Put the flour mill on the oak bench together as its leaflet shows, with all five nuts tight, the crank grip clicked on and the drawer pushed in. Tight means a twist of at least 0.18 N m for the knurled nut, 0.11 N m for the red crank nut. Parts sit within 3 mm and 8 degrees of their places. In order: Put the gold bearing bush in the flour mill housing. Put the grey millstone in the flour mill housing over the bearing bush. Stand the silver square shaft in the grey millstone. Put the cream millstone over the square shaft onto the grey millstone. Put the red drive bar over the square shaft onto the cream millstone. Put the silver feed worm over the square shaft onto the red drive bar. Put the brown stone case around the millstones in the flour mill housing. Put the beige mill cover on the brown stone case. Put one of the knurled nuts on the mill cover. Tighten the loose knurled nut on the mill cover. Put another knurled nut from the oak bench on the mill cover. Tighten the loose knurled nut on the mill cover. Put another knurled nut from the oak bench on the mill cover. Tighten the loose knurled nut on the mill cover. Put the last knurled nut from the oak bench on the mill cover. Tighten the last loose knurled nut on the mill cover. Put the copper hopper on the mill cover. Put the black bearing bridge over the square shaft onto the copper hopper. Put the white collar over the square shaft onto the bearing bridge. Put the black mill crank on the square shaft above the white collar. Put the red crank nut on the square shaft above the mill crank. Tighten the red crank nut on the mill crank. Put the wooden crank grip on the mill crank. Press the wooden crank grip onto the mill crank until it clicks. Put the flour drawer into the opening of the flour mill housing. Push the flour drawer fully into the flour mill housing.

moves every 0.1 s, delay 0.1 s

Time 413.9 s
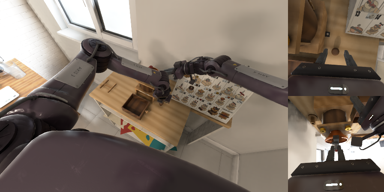C556 R532615376429557541450500413010e606552276 L534661353517593533589500454055e458557332 E520556

L499520499
L499519499
L499515499
L499509499
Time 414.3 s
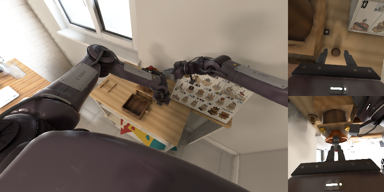C556 R532615376429557541450500413010e606552276 L534670353517593533589500454055e460563331 E520556

L500505499
hold
hold
L499499499500499500466
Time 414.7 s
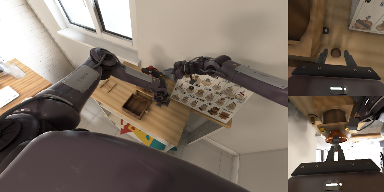C556 R532615376429557541450500413010e606552276 L534673353517593533589500454055e461564331 E520556

hold
hold
hold
hold
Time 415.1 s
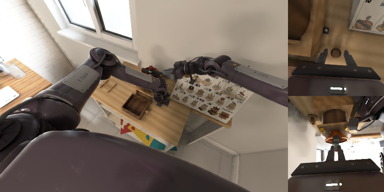C556 R532615376429557541450500413010e606552276 L534673353517593533589500455043e461564331 E520556

hold
hold
hold
L499493499
L499486499
